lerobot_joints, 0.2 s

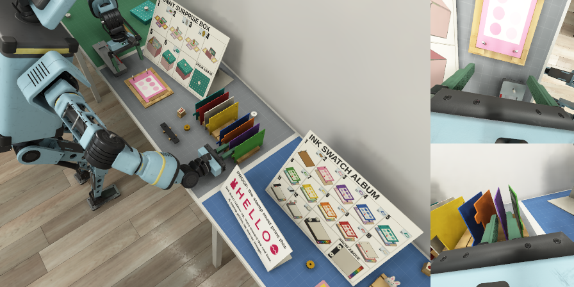R joints 50 97 -67 75 -105 -49 27, 477 -727 69, 100 -2 -1, -2 -100 0, 19. L joints 129 6 -98 104 -83 66 7, 392 -104 64, 0 -26 -97, -100 0 0, 110. Torso joints 381. Base. Camera 7 -1226 1168, 33 42 -84, 79 -61 0
{"right_j1.pos": 49.6, "right_j2.pos": 96.8, "right_j3.pos": -67.5, "right_j4.pos": 75.3, "right_j5.pos": -105.4, "right_j6.pos": -48.8, "right_j7.pos": 27.4, "right_grip.pos": 17, "left_j1.pos": 129.4, "left_j2.pos": 5.6, "left_j3.pos": -97.8, "left_j4.pos": 103.6, "left_j5.pos": -83.1, "left_j6.pos": 66.3, "left_j7.pos": 7.3, "left_grip.pos": 100, "t1.pos": 381.1, "forward.pos": 0.0, "left.pos": 0.0, "turn_left.pos": 0.0}

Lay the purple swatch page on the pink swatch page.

{"right_j1.pos": 49.7, "right_j2.pos": 96.6, "right_j3.pos": -67.3, "right_j4.pos": 75.2, "right_j5.pos": -105.6, "right_j6.pos": -48.4, "right_j7.pos": 27.4, "right_grip.pos": 0, "left_j1.pos": 129.3, "left_j2.pos": 5.6, "left_j3.pos": -97.8, "left_j4.pos": 103.6, "left_j5.pos": -83.1, "left_j6.pos": 66.3, "left_j7.pos": 7.3, "left_grip.pos": 100, "t1.pos": 381.1, "forward.pos": 0.0, "left.pos": 0.0, "turn_left.pos": 0.0}
